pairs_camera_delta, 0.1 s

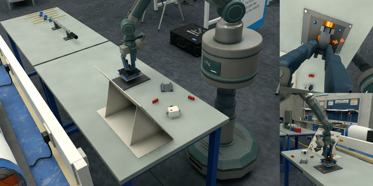R -43 -156 1675, 9 82 57, 84 -37 40, 27. Base. Camera 915, -9 -82 -56

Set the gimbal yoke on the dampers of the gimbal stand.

position x=+0 y=+2 z=+1 rotation rx=+0.0 ry=+0.0 rz=+0.0 grip=-10 | base forward=+0 left=+0 turn_left=+0.0
